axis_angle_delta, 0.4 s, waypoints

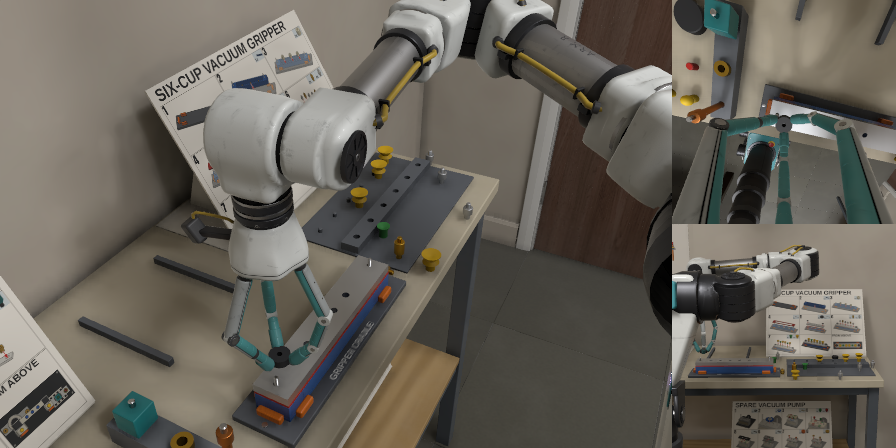R 466 -44 89, -1 -1 -100, -28 -96 1, 21, tips 0 -18 198, 15 9 199, -14 8 199. Base. Camera 148 383 659, 39 -71 -59, -88 -47 -2

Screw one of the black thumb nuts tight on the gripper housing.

position: 0.0 1.3 -0.7; rotation: 0.08 -0.11 0.99 3.8; gripper: 0.6; thumb: 0.0 0.9 -0.3; index: -1.2 -0.7 -0.4; middle: 1.2 -0.8 -0.5
base: 0.0 0.0 0.0
